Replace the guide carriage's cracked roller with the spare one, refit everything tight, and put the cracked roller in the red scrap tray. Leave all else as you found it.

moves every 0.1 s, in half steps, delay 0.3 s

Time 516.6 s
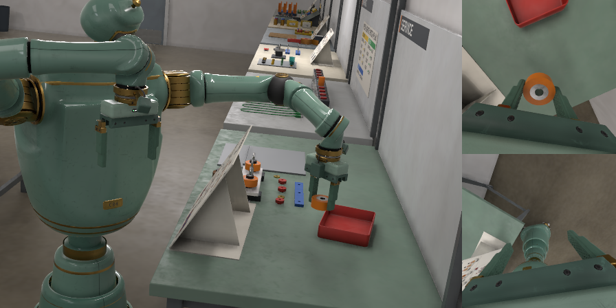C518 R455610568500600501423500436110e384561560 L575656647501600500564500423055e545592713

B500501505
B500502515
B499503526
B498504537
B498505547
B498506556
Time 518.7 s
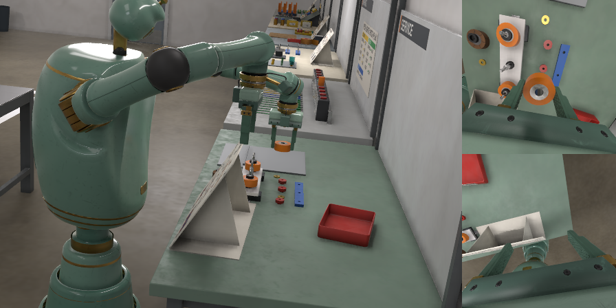C518 R521610640499600500488500401110e477561586 L555656779500600500599500487055e488592808

hold
hold
hold
hold
hold
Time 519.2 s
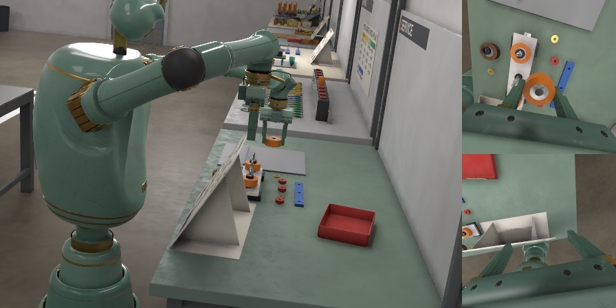C518 R523610645499600500492500400110e480561588 L551655785500600501600500492055e484592811

hold
hold
hold
hold
hold
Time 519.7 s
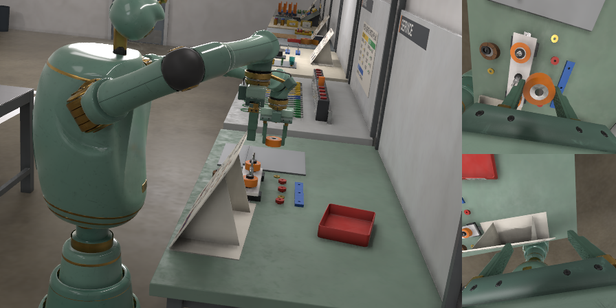C518 R523610645499600500492500400110e480561588 L551656786500600501600500492055e484592811

hold
R500506522501526509460
R498512545499552517460
R500516556498560519460
R500516556498562521465
R499514554496562520500
R498512551493560521500
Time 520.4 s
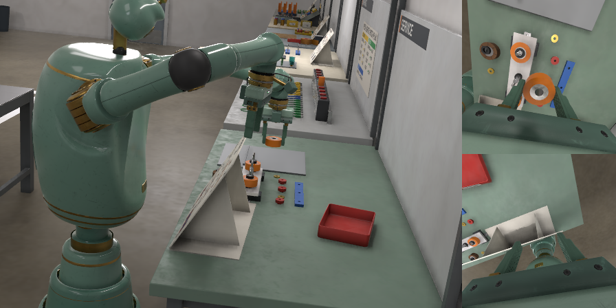C518 R523612653490599501462497407061e486563596 L551656786500600501600500492055e484592811

R499514554491558520500
R501516555487558521500
R501516553484558522500
R501518553484558522500
R500514552482558521500
